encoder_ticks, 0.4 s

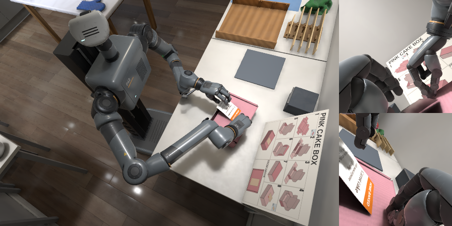R joints 59 57 -64 101 80 -27 -3, 646 -38 889, 20 29 -94, 52 78 35, 0, tips 18 46 121, 24 55 125, 6 49 123, -14 43 57. L joints 9 31 -45 124 -40 -49 65, 545 34 937, 72 -17 -67, -66 15 -74, 28, tips 17 -22 123, 25 -66 125, 6 -66 125, -13 -40 66. Torso joints 581. Base. Camera 563 -434 1768, -28 37 -89, 93 32 -17
2720,2694,1315,3199,2960,1740,2013,0,18,46,121,24,55,125,6,49,123,-14,43,57,2151,2397,1534,3453,1590,1494,2789,28,17,-22,123,25,-66,125,6,-66,125,-13,-40,66,581,0,0,2048

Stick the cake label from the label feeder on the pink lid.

2717,2688,1310,3189,2964,1740,2005,0,18,53,118,23,45,122,6,45,121,-13,43,57,2152,2509,1651,3513,1760,1476,2748,25,17,-25,124,25,-66,125,6,-67,125,-13,-40,66,580,0,0,2048
